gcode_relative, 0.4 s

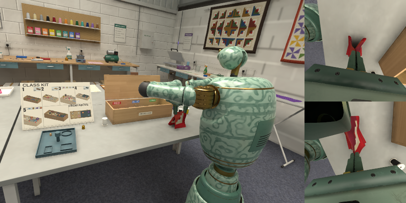R 420 -19 921, 1 5 -100, 100 -3 1, 2. L 421 79 922, 0 -17 -99, 100 -3 0, 2. Base. Camera -432 895 1368, 78 -54 -31, -54 -83 10

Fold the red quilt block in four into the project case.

T1 G91 G1 X2.9 Y-1.0 Z42.1 A0.0 B0.0 C0.0 S0.0
T2 G91 G1 X3.3 Y-0.6 Z42.7 A0.0 B0.0 C0.0 S0.0
